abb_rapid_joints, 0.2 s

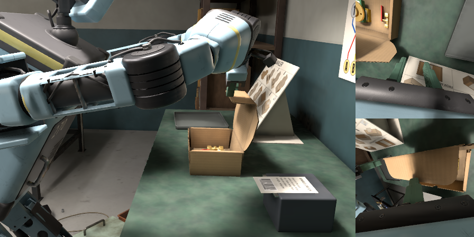R joints 132 21 -82 76 -64 74 58, 574 11 1076, 1 58 -82, -2 -82 -58, 0. L joints 132 33 -86 66 102 -100 33, 624 242 1032, 0 -14 -99, 3 99 -14, 41. Torso joints 368. Base. Camera 422 -941 1253, 1 97 -26, 100 0 1
T_ROB_R: MoveAbsJ [131.5,20.6,-82.2,75.9,-63.5,74.2,57.9], vmax, fine, tool0;
T_ROB_R: g_MoveTo 0.0;
T_ROB_L: MoveAbsJ [132.1,33.2,-86.1,65.6,101.8,-99.5,33.2], vmax, fine, tool0;
T_ROB_L: g_MoveTo 41.1;
Set_torso [367.8];
Set_base [0.0,0.0,0.0];

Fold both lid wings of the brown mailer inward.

T_ROB_R: MoveAbsJ [130.3,21.3,-83.5,77.3,-64.2,72.4,57.6], vmax, fine, tool0;
T_ROB_R: g_MoveTo 0.3;
T_ROB_L: MoveAbsJ [132.0,33.0,-86.2,65.3,101.8,-99.5,33.0], vmax, fine, tool0;
Set_base [-0.1,0.1,0.0];
